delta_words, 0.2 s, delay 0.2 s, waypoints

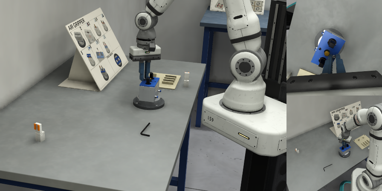R 25 573 1610, 0 100 0, -94 0 -34, 9. Base. Camera 681, 1 37 93, 100 -4 0

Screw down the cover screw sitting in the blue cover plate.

R left 2 near 2 ccw 50 open 6 B499500500
